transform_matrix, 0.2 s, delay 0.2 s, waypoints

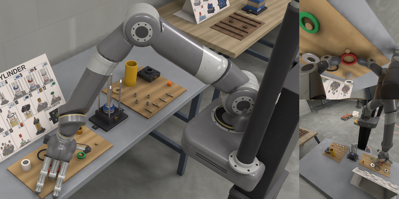R 532 388 5, 22 17 -96, -61 80 0, 43, tips 0 -34 158, 30 124 157, 0 32 160, -30 125 157. Base. Camera -253 967 1101, 44 -65 -62, -78 -62 10
matrix: -0.765 -0.606 0.217 0.532 -0.583 0.796 0.166 0.388 -0.274 0.000 -0.962 0.005; gripper: 0.043; thumb: 0.000 -0.034 0.158; index: 0.030 0.124 0.157; middle: 0.000 0.032 0.160; ring: -0.030 0.125 0.157
base: 0.000 0.000 0.000

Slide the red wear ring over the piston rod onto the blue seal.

matrix: -0.766 -0.606 0.217 0.531 -0.582 0.796 0.166 0.388 -0.273 0.001 -0.962 0.007; gripper: 0.038; thumb: 0.000 -0.034 0.159; index: 0.030 0.118 0.162; middle: 0.000 0.028 0.158; ring: -0.030 0.118 0.162
